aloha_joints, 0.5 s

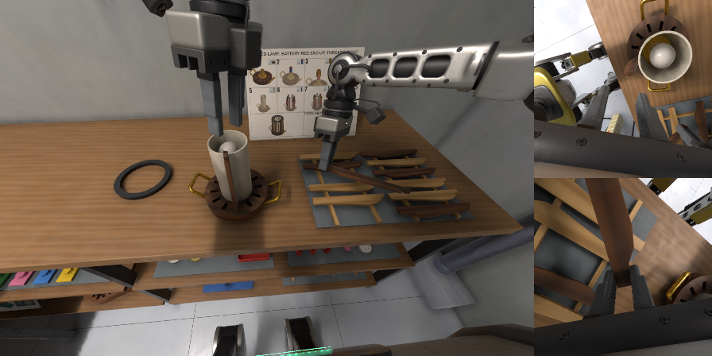R joints 104 36 -114 82 -59 88 -6, 447 -190 102, -34 9 -94, -67 68 31, 20. L joints 119 15 -93 88 -56 104 -50, 373 33 278, -15 11 -98, 81 -56 -18, 36. Torso joints 415. Base. Head -5 48. Camera 119 -7 426, 67 -6 -74, -9 -100 0
[2.070, 0.265, -1.622, 1.544, -0.975, 1.807, -0.874, 0.33, 1.812, 0.631, -1.985, 1.435, -1.037, 1.537, -0.108, 0.18, 0.415, 0.000, 0.000, 0.000, -0.088, 0.836]

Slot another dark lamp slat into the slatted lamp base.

[2.093, 0.221, -1.676, 1.439, -0.853, 1.797, -0.572, 0.33, 1.813, 0.668, -1.991, 1.379, -0.887, 1.606, 0.154, 0.00, 0.416, 0.000, 0.000, 0.000, -0.088, 0.835]
